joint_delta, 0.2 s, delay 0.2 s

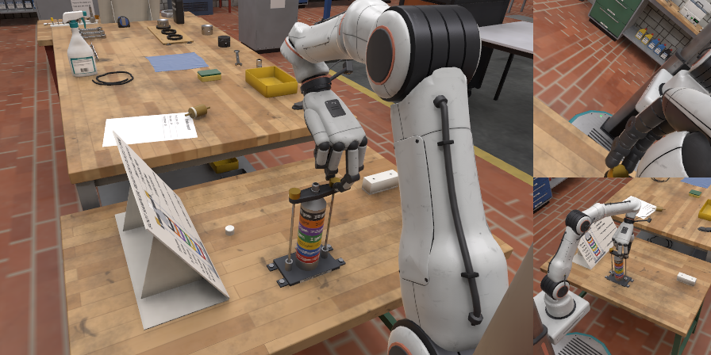R joints 7 28 81 -61 135 114, 531 -117 250, 0 -1 -100, -99 -15 0, 14, tips 19 48 176, 34 80 177, 9 86 178, -14 58 82, -31 58 74. Torso joints 505. Base. Camera -100 295 725, 78 -30 -55, -34 -94 3

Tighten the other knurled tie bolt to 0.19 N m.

R515508487519523533486t505525491i498490496m499487494r500501498l500500499 B500500500
